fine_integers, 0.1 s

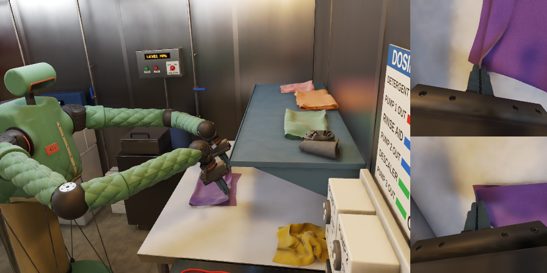R 980 -34 956, 45 11 -88, -86 -21 -47, 2. L 936 217 952, 47 4 -88, -88 -7 -47, 2. Base. Camera 1286 -1214 1646, -29 89 -34, 96 28 -8
97985,-3417,95646,-21491,16796,-4185,171,93611,21691,95238,-20154,18573,-4656,166,0,0,0

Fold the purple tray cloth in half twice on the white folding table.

98098,-3331,95387,-21507,16800,-4178,0,93714,21785,95059,-20162,18577,-4647,256,10,-1,0
